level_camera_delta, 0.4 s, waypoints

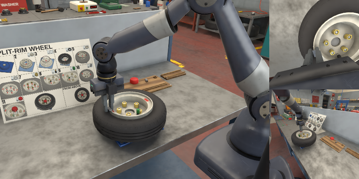R -91 464 708, 0 100 1, 85 0 53, 13. Base. Camera 573, 1 48 88, 100 -2 0

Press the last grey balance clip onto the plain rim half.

R500498499499500500514 B500500500
